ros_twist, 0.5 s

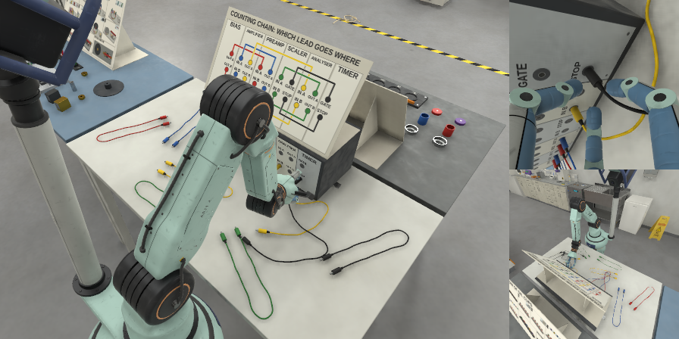R 517 49 80, 81 19 -55, -58 20 -79, 30, tips 0 -23 147, 20 12 147, -20 12 147. Base. Camera -130 -355 925, 52 46 -72, 66 -75 0

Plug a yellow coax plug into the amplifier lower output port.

twist: {linear: {x: -0.052, y: -0.009, z: 0.014}, angular: {x: -0.13, y: -0.15, z: 0.85}}
gripper: {position: 0.030}
thumb: {thumb_x: 0.000, thumb_y: 0.000, thumb_z: 0.000}
index: {index_x: 0.000, index_y: 0.000, index_z: 0.000}
middle: {middle_x: 0.000, middle_y: 0.000, middle_z: 0.000}
cmd_vel: {linear: {x: 0.000, y: 0.000}, angular: {z: 0.000}}
